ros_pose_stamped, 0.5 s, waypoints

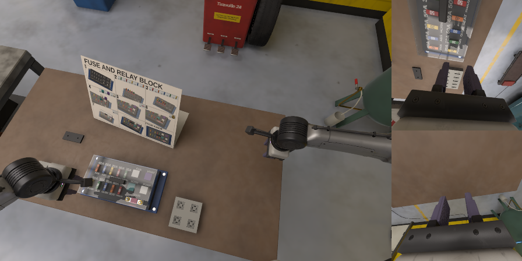R 339 -310 1003, 0 0 -100, 91 -41 0, 35. L 350 377 1026, 0 0 -100, -91 41 0, 32. Base. Head -11 69. Camera 215 -11 1660, 36 -7 -93, -20 -98 0
right_pose: {position: {x: 0.3386, y: -0.3103, z: 1.0034}, orientation: {x: -0.839, y: -0.545, z: 0.001, w: 0.001}}
right_gripper: {position: 0.0348}
left_pose: {position: {x: 0.3499, y: 0.3768, z: 1.0265}, orientation: {x: 0.543, y: -0.840, z: -0.002, w: 0.000}}
left_gripper: {position: 0.0324}
base: {forward: 0.0000, left: 0.0000, turn_left: 0.000}
head: {pan: -0.197, tilt: 1.199}

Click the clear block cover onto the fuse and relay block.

finished: true
